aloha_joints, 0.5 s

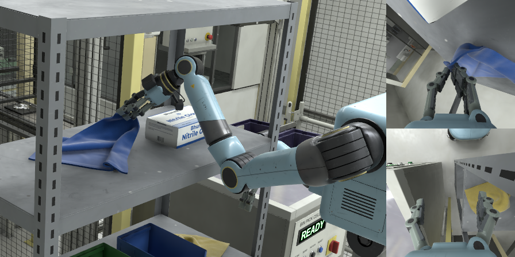R joints 27 0 81 0 -108 0, 516 -242 1099, 0 0 -100, 0 100 0, 104. L joints 56 -12 85 -35 -96 52, 687 251 1467, 65 39 -65, -74 54 -41, 3. Torso joints 747. Camera -530 1491 2004, 58 -75 -31, -77 -64 10
[0.982, -0.201, 1.483, -0.604, -1.682, 0.914, 0.03, 0.477, 0.001, 1.411, 0.001, -1.890, 0.000, 1.00, 0.747]

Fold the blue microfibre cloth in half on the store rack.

[0.821, -0.243, 1.830, -0.923, -1.864, 0.905, 0.00, 0.477, -0.001, 1.411, -0.001, -1.890, 0.000, 1.00, 0.747]
